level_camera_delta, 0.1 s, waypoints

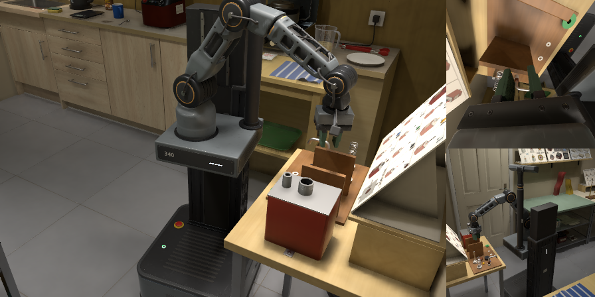R 313 556 986, 1 100 7, -100 0 3, 27. Base. Camera 748, 1 51 86, 100 -1 0

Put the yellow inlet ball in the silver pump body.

R528505548502531499500 B500500500
